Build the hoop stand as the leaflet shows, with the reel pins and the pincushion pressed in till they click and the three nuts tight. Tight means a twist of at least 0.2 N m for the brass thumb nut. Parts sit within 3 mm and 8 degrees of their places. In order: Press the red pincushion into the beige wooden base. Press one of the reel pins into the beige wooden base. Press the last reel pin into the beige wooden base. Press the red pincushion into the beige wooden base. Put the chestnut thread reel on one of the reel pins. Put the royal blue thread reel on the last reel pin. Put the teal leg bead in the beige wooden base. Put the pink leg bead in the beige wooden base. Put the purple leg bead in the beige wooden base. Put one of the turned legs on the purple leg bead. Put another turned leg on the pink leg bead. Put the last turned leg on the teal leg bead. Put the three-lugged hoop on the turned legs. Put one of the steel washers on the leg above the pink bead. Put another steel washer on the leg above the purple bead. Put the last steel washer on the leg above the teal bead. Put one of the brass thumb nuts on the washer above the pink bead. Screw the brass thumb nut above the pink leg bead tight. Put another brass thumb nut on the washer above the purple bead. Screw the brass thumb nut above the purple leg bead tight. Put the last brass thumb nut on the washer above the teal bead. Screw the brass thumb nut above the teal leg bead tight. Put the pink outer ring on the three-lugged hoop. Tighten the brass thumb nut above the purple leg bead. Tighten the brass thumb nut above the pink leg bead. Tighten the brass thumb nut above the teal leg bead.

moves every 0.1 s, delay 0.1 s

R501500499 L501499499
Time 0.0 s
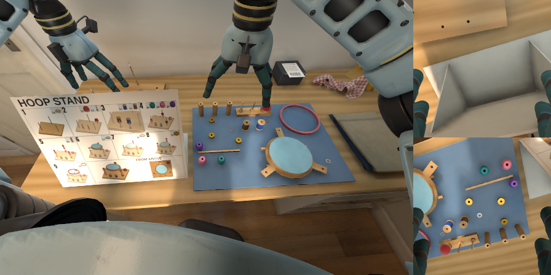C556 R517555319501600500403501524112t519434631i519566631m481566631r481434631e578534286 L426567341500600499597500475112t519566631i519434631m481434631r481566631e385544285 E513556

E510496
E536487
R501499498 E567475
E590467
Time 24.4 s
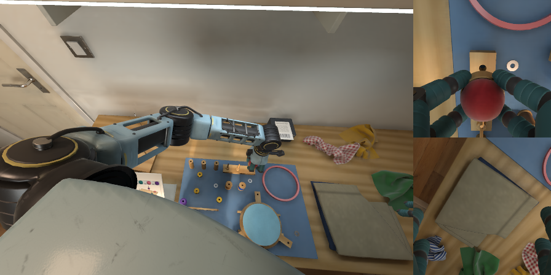C557 R634603250500600500449500586112t519434631i519566631m481566631r481434631e613546175 L551659318500600500491500400018t520517629i519482630m481484630r481517631e477584315 E529557

L485470506
L479476511
L471483517
L463489521
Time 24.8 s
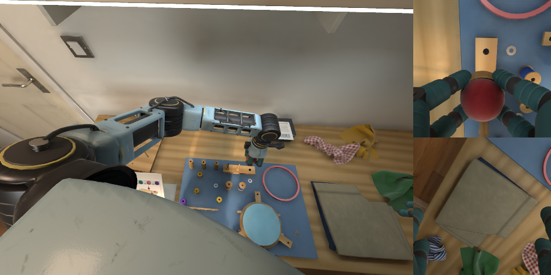C557 R634603250500600500449500586112t519434631i519566631m481566631r481434631e613546176 L546649321500600500491500400018t520517629i519482630m481484630r481517631e471580320 E529557

L456494525
L452497528e459492512
L452499529
L452499530
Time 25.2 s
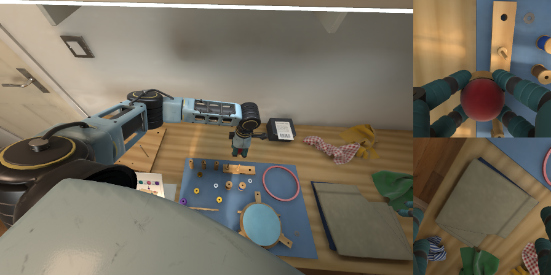C557 R634603250500600500449500586112t519434631i519566631m481566631r481434631e613546175 L531646330500600500491500400018t520517629i519482630m481484630r481517631e457578325 E529557

L453498529
L452498530t498484494i501529486m501531482r501466480
L452497530i501529486m501531482r501466479
L452498530
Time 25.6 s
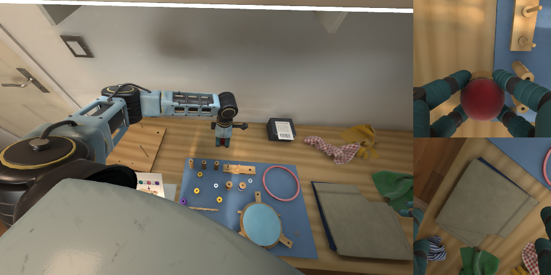C557 R634603250500600500449500586112t519434631i519566631m481566631r481434631e614546175 L514646341500600500491500400018t520517629i519482630m481484630r481517631e442575326 E529557

L453499528i501529485m501531481r501466479e469488497
L453501526i501529485m501532481r501466479e470488496
L452501525i501529485m501532481r501466479e471488495
L451500525i501529486m501531482r501466479
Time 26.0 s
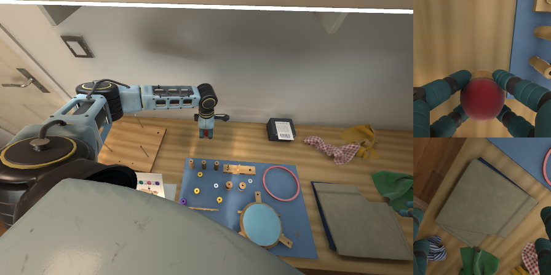C557 R635603250500600500449500586112t519434631i519566631m481566631r481434631e614546175 L498646351500600500491500400019t520517629i519482630m481484630r481517631e430571325 E529557

L451499524i501529486m501531482r501466479
L452499521i501529486m501531482r501466479
L452499518i502529486m501531482r501466479
L453500516i502529486m501531482r501466479
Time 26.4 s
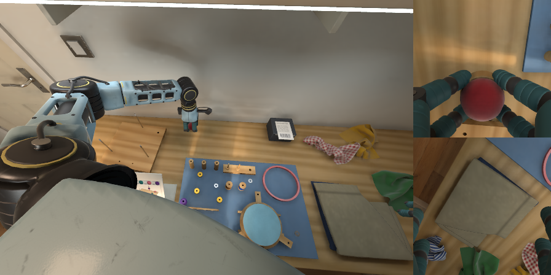C557 R635603250500600500449500586112t519434631i519566631m481566631r481434631e614546175 L481646360500600500491500400019t520517629i519482630m481484630r481517631e419567322 E529557

L454501514i502529486m502531482r501466479
L455502513i502529486m502531482r502466479
L453501511i502529486m502531482r502466479
L452500511i502529486m502531482r502466479
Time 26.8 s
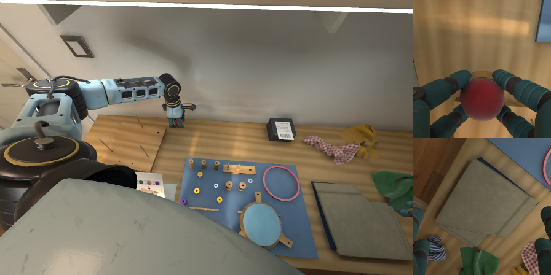C557 R635603250500600500449500586112t519434631i519566631m481566631r481434631e614546175 L464646365500600500491500400019t520517629i519482630m481484630r481517631e411564319 E529557

L451500511i502529486m502531482r502466479
L452501511i502529486m502531482r502466479
L453501510i502529486m502531482r502466479
L456501509i502529486m502531482r502466479
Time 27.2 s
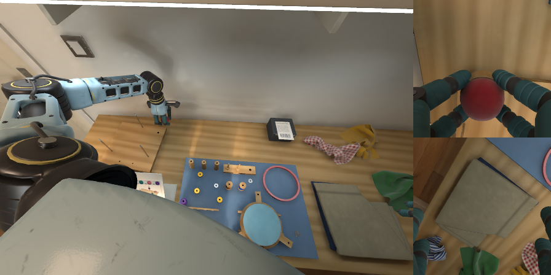C557 R635603250500600500449500586112t519434631i519566631m481566631r481434631e614546175 L447647370500600500491500400019t520517629i519482630m481484630r481517631e405561315 E529557

L461501508i502529486m502531482r502466479
L468501506i502529486m502531482r502466479
L477501505i502529486m502531482r502466479
L485500503i502529486m502531482r502466479
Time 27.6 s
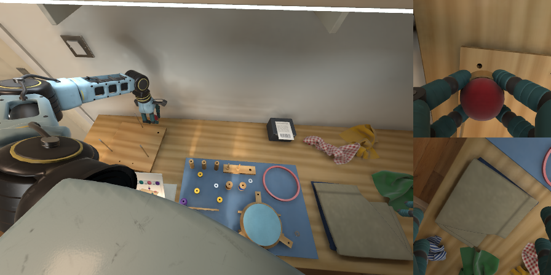C557 R635603250500600500449500586112t519434631i519566631m481566631r481434631e614546175 L434647373500600500491500400019t520517629i519482630m481484630r481517631e402559312 E529557

L492499502i502529486m502531482r502466479
L497499500i502529486m502531482r502466479
Li502529486m502531482r502466479
Li502529486m502531482r502466479
Li502529486m502531482r502466479
Li502529485m502531481r502466478
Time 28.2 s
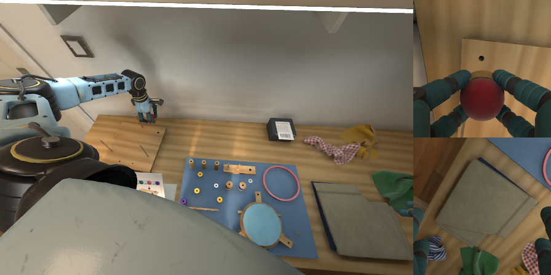C557 R635603250500600500449500586112t519434631i519566631m481566631r481434631e614546175 L431647374500600500491500400019t520517629i519482630m481484630r481516631e402559312 E529557

Li502529485m502531481r502466478
Li503529485m502531481r502466478
L501500499i503529486m502531482r502466479
Li503529486m502531482r502466479
Li503529485m502531482r502466478
Li503529485m503531482r502466478
Li503529485m503531482r502466478
Lt498485494i503529485m503531481r503466478
L500500499i503529485m503531481r503466478
L500503499i503529486m503531482r503466478
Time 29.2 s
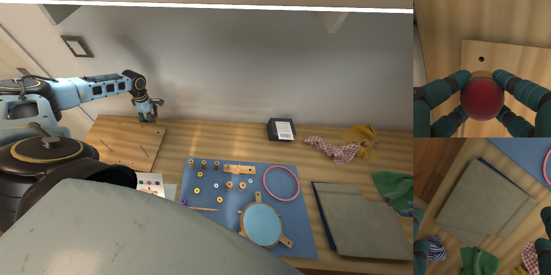C557 R635603250500600500449500586112t519434631i519566631m481566631r481434631e614546175 L431648374500600500491500400019t520517629i519482630m481484630r481516630e402559312 E529557

L500507499i503529486m503531482r503466478
L499513499i503529486m503531482r503466478
L499519499i503529485m503531481r503466478
L501525498i503529485m503531481r503466478e509509506
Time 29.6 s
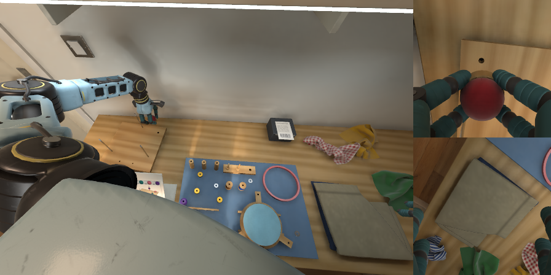C557 R635603250500600500449500586112t519434631i519566631m481566631r481434631e614546175 L431651374500600500491500400019t520517629i519482630m481484630r481516630e403560312 E529557

L501528499i503529486m503531482r503466478
L501527499i503529486m503531482r503466478
L501525499501500501500i503529486m503531482r503466478
L500521499i503529485m503531481r503466478
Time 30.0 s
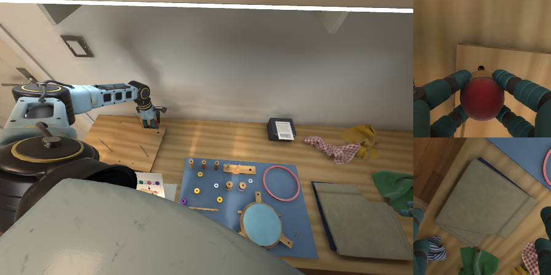C557 R635603250500600500449500586112t519434631i519566631m481566631r481434631e614546175 L432661374500600499491499400019t520517629i519482630m481484630r481516630e406564314 E529557

L501518500i503529485m503531481r503466478
L500515500i503529485m503531482r503466478
L500513500i503529485m503531482r503466478
L500510500i503529485m503531482r503466478
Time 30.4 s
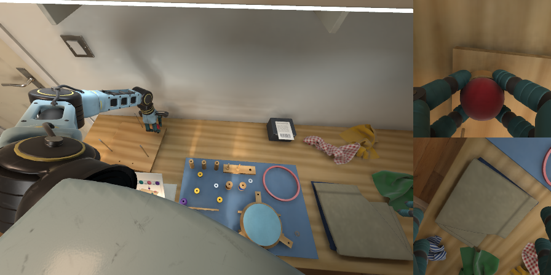C557 R635603250500600500449500586112t519434631i519566631m481566631r481434631e614546175 L432668374499600500491500400019t520517629i519482630m481484630r481516630e409568315 E529557

L500507500i503529485m503531482r503466478
L499505500i504529485m503531482r503466478
L500503499i504529485m503531482r503466478
Li504529486m503531482r503466478
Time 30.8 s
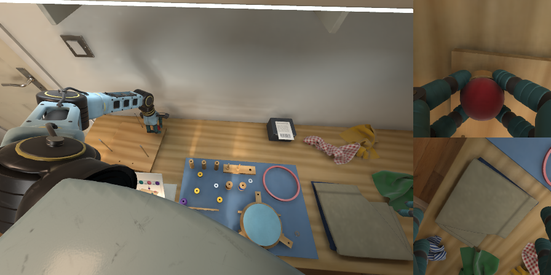C557 R635603250500600500449500586112t519434631i519566631m481566631r481434631e614546175 L432670374499600500491500400019t520517629i519482630m481484630r481516630e411570316 E529557

Li504529486m503531482r503466478
Li504529486m504531482r503466478
Li504529486m504531482r503466478
Li504529486m504531482r503466478
L499500499i504529486m504531482r503466478
L498501499i504529486m504531482r503466478
L498502499i504529486m504531482r504466478
L498503499i504529486m504531482r504466478
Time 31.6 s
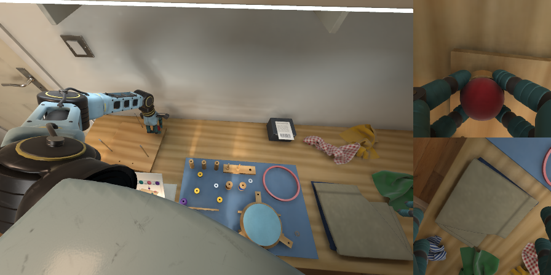C557 R635603250500600500449500586112t519434631i519566631m481566631r481434631e614546175 L432671374499600500491500400019t520517629i519482630m481484630r481516630e411570316 E529557

Li504529486m504531482r504466478
Li504529486m504531482r504466478
Li504529486m504531482r504466478
Li504529486m504531482r504466478
Li504529486m504531482r504466478
Lt497485494i504529485m504531481r504466477
L499500499i504529485m504531481r504466477
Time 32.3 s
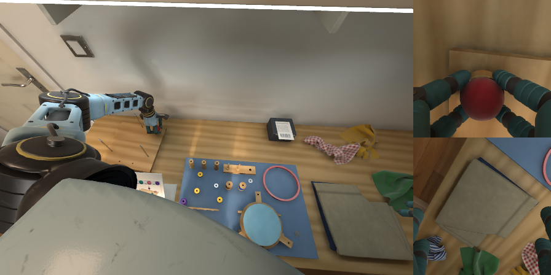C557 R635603250500600500449500586112t519434631i519566631m481566631r481434631e614546175 L431672374499600500491500400019t520517629i519482630m481484630r481516630e412571316 E529557

L499502498i504529486m504531482r504466478
L500503498i504529486m504532482r504466478
L500504498i504529485m504532481r504466478
L500504499i504529485m504532481r504466478
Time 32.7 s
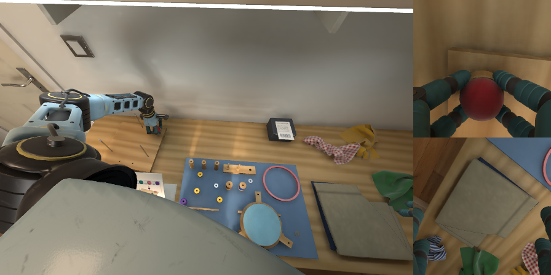C557 R635603250500600500449500586112t519434631i519566631m481566631r481434631e614546175 L431673374499600500491500400019t519517629i519482630m481484630r481516630e412571316 E529557

L500504499i504529485m504532481r504466478
L500504499i504529485m504532481r504466478
Li504529485m504532481r504466478
Li505529485m504532481r504466478
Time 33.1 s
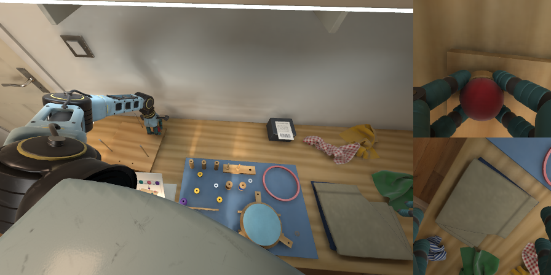C557 R635603250500600500449500586112t519434631i519566631m481566631r481434631e614546175 L431674374499600500491500400019t519517629i519482630m481484630r481516630e413572316 E529557

Li505529485m504532481r504466478
Li505529485m504532481r504466478
Li505529485m504532481r504466478
L500500499i505529485m504532481r504466478
L500501499i505529485m504532481r504466478
L499502499i505529485m504532481r504466478
L499502499i505529485m504532481r504466478
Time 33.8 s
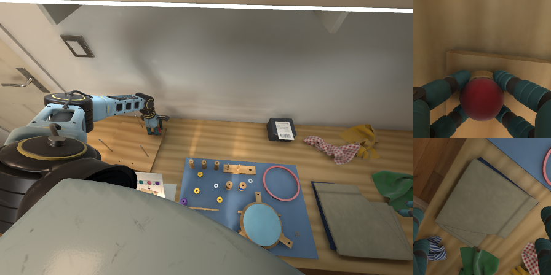C557 R635603250500600500449500586112t519434631i519566631m481566631r481434631e614546175 L431674374499600500491500400019t519517629i519482630m481484630r481516630e413573316 E529557

L500502499i505529485m504532481r504466478
L500501499i505529485m504532481r504466478
Li505529485m504532481r504466477
Li505529485m504532481r504466477
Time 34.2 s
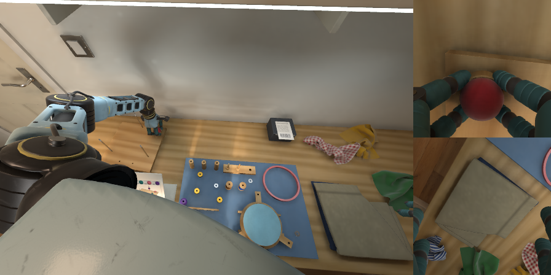C557 R635603250500600500449500586112t519434631i519566631m481566631r481434631e614546175 L431675374499600500491500400019t519517629i519482630m481484630r481516630e414573316 E529557

Li505529485m504532481r504466478
Li505529485m504532481r504466478
L500500499i505529485m504532481r504466478
L500501500i505529485m504532481r504466478
L500502500i505529485m504532481r504466478
L500502499i505529485m504532481r504466478
L500502499i505529485m504532481r504466478
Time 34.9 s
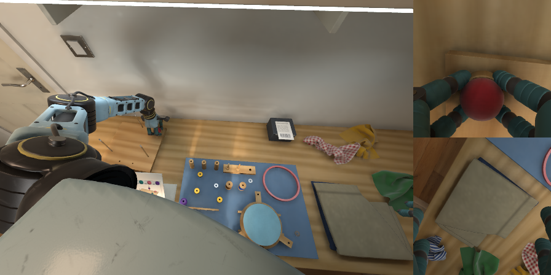C557 R635603250500600500449500586112t519434631i519566631m481566631r481434631e614546176 L431676374499600500491500400019t519517629i519482630m481484630r481516630e414574316 E529557

Li505529485m505532481r504466478
L500502499i505529485m505532481r504466478
Li505529485m505532481r504466478
Li505529485m505532481r504466478
Li505529485m505532481r504466478
L500503499i505529485m505532481r504466478
L500504499i505529485m505532481r504466478
Li505529485m505532481r504466478
L500505499i505529486m505532481r504466478
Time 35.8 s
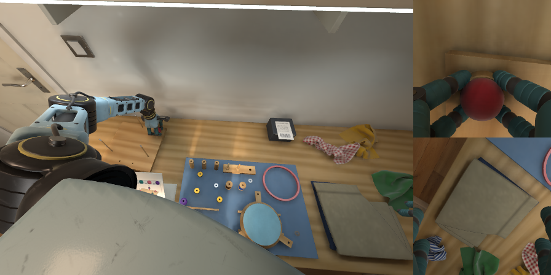C557 R635603250500600500449500586112t519434631i519566631m481566631r481434631e614546176 L431676375499600501491501400019t519517629i519482630m481484630r481516630e414574317 E529557

L500506499i505529486m505532481r504466478
Li505529486m505532481r504466478
Li505529486m505532481r504466478
Li505529485m505532481r504466478
Li505529485m505532481r504466478
Li505528486m505532481r504466478
L500505499t499489496i505521491m505525487r505472484
L499504499t499493498i505515495m505519491r504478490
L499502499t499495499i505511497m505515494r503483493
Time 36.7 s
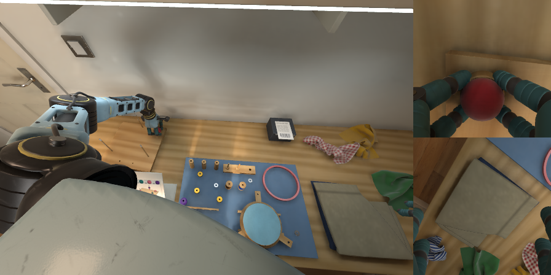C557 R635603250500600500449500586112t519434631i519566631m481566631r481434631e614546176 L431676375499600501491501400019t519518629i519482630m481484630r481516630e414574317 E529557

L499501498t499497500i505507498m504512495r502486495
Lt499498500i504505499m504510497r502489497
Lt499499500i503504499m503508497r501490497
Li503503499m503507498r501492497
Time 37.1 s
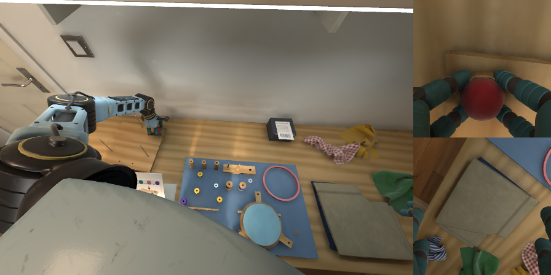C557 R635603250500600500449500586112t519434631i519566631m481566631r481434631e614546176 L431676374499600500491500400020t519518630i519482630m481483630r481517630e414574316 E529557

Lt499500500i503503499m502506498r501493498
Li502502499m502506498r501494498
Lt499500500i502502499m502505498r501494498
L500500499t499500500i502502500m502505499r501495499
Li502503500m502505499r501495499
L500499499i502503500m502505499r501495499
L500498499i502502500m502505499r501495499
Li502502500m502504499r501495499
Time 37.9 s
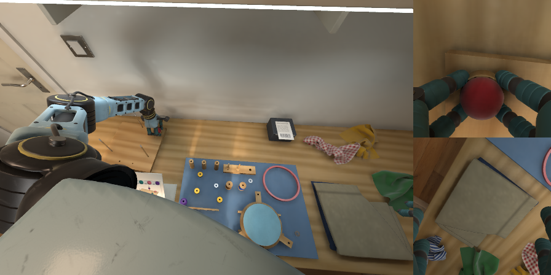C557 R635603250500600500449500586112t519434631i519566631m481566631r481434631e614546175 L431676374499600500491500400024t519520630i519480631m481482631r481517631e414573316 E529557

L500497499i502503499m502504498r501495498
Lt500499500i502503499m502504498r501495498
Li502503499m502505498r501495498
Li502503499m502505499r501495499
Li502503499m502504499r501495498
L501498499i502503499m502504499r501495498
Li502503499m502504498r501495498
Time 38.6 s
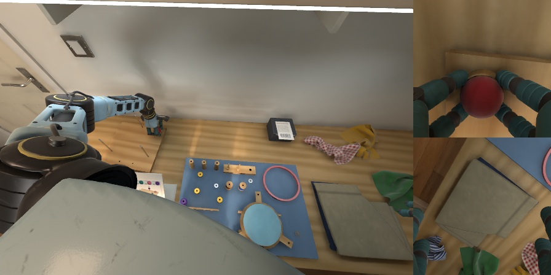C557 R635603250500600500449500586112t519434631i519566631m481566631r481434631e614546175 L431675374499600500491500400026t519521631i519479631m481482631r481518631e414573316 E529557

L501498499i502503499m502504499r501495499
L501497499i502503499m502504499r501495499
L500496499i502503499m502504499r501495498
L500495499i502503499m502504498r501495498
L500495499i502503499m502504498r501495498
L500495500i502503499m502504499r501495498
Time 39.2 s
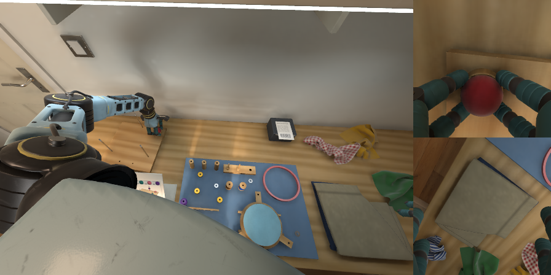C557 R635603250500600500449500586112t519434631i519566631m481566631r481434631e614546175 L431674374499600500491500400026t519521631i519479631m481482630r481518631e413573316 E529557

Li502503499m502504499r501495498
Li502503499m502504499r501495498
L500498499i502503499m502503499r501495498
Li501503499m502503499r501495498
Li501503499m502503499r501495498
Li501503499m502503499r501495498
Lt500492498i502511497m502511497r501487496
L500496499t500485494i502522491m502522490r501476489
L500493499t500480491i502530486m502529485r501469484
